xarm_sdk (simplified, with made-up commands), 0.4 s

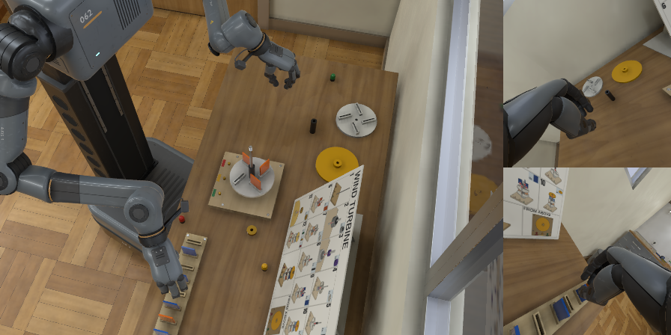R 524 -357 112, 10 -7 -99, 79 -60 12, 11, tips 17 33 123, 25 61 124, 6 61 124, -13 40 66. L 434 260 157, 3 2 -100, -88 -47 -3, 14, tips 17 -32 123, 25 -62 124, 6 -63 124, -13 -40 67. Base. Camera 904 -566 1337, -29 40 -87, 84 55 -2
right.set_servo_cartesian([524.0, -357.4, 112.1, 173.0, -0.2, 52.7])
right.set_gripper_position(102)
right.move_thumb(16.9, 33.0, 123.3)
right.move_index(24.8, 61.2, 124.5)
right.move_middle(5.6, 60.7, 124.3)
right.move_ring(-13.1, 40.5, 66.3)
left.set_servo_cartesian([433.8, 260.2, 156.5, -178.3, 0.1, -62.2])
left.set_gripper_position(126)
left.move_thumb(16.9, -31.6, 123.4)
left.move_index(24.9, -62.2, 124.3)
left.move_middle(5.6, -62.5, 124.2)
left.move_ring(-13.1, -40.2, 66.9)
base.move(0.0, 0.0, 0.0)

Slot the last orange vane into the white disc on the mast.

right.set_servo_cartesian([514.3, -429.9, 100.0, 173.0, 0.3, 25.2])
right.set_gripper_position(103)
right.move_thumb(16.9, 33.6, 123.4)
right.move_index(24.7, 61.2, 124.5)
right.move_middle(5.6, 60.0, 124.3)
right.move_ring(-13.2, 40.7, 66.7)
left.set_servo_cartesian([434.1, 260.5, 156.3, -178.3, 0.1, -62.2])
left.set_gripper_position(129)
left.move_thumb(17.2, -31.0, 123.7)
left.move_index(24.8, -62.2, 125.2)
left.move_middle(5.6, -62.6, 124.2)
left.move_ring(-13.1, -40.1, 67.4)
